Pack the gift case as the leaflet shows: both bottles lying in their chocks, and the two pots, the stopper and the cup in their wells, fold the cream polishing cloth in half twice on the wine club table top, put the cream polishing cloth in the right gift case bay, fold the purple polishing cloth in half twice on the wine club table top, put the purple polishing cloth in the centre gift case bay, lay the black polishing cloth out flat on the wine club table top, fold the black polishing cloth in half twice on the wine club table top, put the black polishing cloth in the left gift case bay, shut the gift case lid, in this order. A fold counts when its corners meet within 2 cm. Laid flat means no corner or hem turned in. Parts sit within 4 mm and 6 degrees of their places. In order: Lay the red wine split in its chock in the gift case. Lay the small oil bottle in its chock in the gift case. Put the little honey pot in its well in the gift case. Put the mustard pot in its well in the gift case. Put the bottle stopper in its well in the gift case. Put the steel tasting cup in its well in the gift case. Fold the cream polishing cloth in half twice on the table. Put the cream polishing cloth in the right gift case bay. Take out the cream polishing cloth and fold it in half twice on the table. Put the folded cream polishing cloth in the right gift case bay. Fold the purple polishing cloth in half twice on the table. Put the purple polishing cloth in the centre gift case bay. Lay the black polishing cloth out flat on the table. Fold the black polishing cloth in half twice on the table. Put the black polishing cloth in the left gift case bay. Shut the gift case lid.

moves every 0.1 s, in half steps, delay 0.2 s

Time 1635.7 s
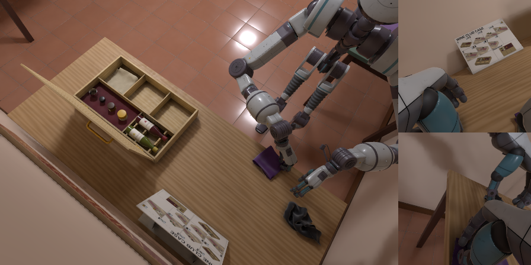C566 R643839357502600496549496413005t522548651i530573653m506575654e584805483 L650818320466593489563531572070t521487653i530397655m505397655e798790367

R493476493t501504498i500496498m500499499
R481480484t500493502i500501501m500504502
R472486478t500482504i500509502m500509503
R471492476t499480504i500512502m500511503
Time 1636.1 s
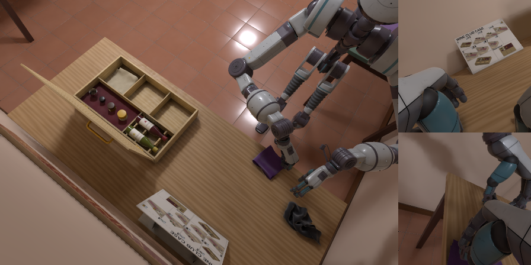C566 R643835356502600496549496413000t522556649i530569653m506569652e583804482 L650818320466593489563531572070t521487653i530397655m505397655e798790367

R481496484i500510501m500508501
hold
R500500500
hold
